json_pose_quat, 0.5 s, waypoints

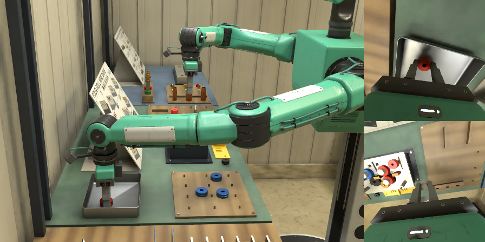R 539 -181 162, -1 0 -100, 5 -100 0, 19. L 785 384 11, 0 0 -100, 13 -99 0, 35. Base. Camera 613 1374 633, -3 -93 -36, -100 2 3
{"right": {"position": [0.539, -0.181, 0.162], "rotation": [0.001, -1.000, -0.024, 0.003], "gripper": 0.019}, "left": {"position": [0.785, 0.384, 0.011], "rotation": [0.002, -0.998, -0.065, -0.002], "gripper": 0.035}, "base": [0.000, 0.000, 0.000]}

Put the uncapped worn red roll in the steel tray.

{"right": {"position": [0.539, -0.182, 0.162], "rotation": [0.002, -1.000, -0.024, 0.002], "gripper": 0.000}, "left": {"position": [0.785, 0.384, 0.013], "rotation": [0.000, -0.998, -0.065, -0.001], "gripper": 0.046}}
